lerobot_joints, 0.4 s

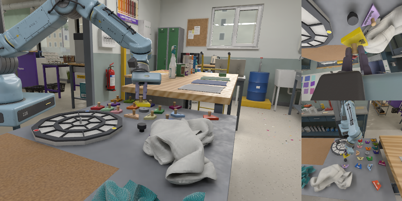R joints 4 50 -3 76 -53 64 -93, 680 -160 124, 2 -52 -86, 100 2 1, 14. Torso joints 530. Base. Camera 734 -825 268, -2 97 -23, 100 3 3
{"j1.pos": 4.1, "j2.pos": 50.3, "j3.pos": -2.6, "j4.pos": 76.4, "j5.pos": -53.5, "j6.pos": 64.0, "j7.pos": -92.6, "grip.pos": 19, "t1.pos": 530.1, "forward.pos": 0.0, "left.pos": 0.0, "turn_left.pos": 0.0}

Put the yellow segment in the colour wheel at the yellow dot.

{"j1.pos": 3.9, "j2.pos": 48.6, "j3.pos": -5.7, "j4.pos": 82.7, "j5.pos": -50.2, "j6.pos": 67.6, "j7.pos": -81.6, "grip.pos": 14, "t1.pos": 530.1, "forward.pos": 0.0, "left.pos": 0.0, "turn_left.pos": 0.0}
